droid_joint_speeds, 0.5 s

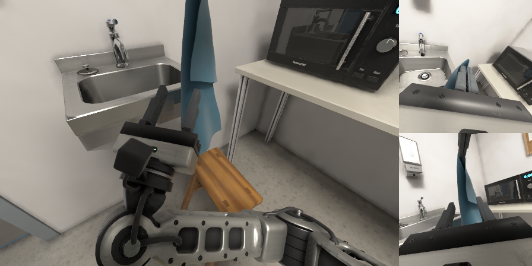R joints 44 -12 -84 111 -75 -99 -127, 361 93 944, 90 -8 43, -10 -100 1, 50. L joints 148 19 -100 105 71 -93 -81, 463 67 1129, 94 23 -27, 27 -96 11, 2. Torso joints 186. Head 10 40. Camera 123 15 1068, 75 13 -64, 17 -99 0

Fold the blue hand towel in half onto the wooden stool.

[0.09, -0.02, 0.36, -0.03, 0.36, 0.07, -0.39, 0.54, 0.00, 0.00, 0.00, 0.00, 0.00, 0.00, 0.00, 1.00, 0.000, 0.00, 0.00]
